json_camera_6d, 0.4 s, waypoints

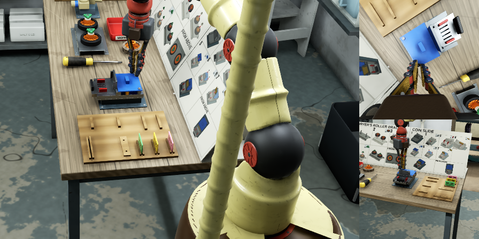R -142 -167 1933, -9 80 60, -97 -22 14, 7. Base. Camera 1113, 10 -80 -60
{"arm": {"position": [-0.142, -0.167, 1.933], "rotation": [-0.236, 0.564, -0.791, -0.967, -0.216, 0.135], "gripper": 0.007}, "base": [0.000, 0.000, 0.000]}

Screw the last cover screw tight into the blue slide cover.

{"arm": {"position": [-0.139, -0.167, 1.932], "rotation": [-0.519, 0.469, -0.715, -0.849, -0.378, 0.368], "gripper": 0.005}, "base": [0.000, 0.000, 0.000]}
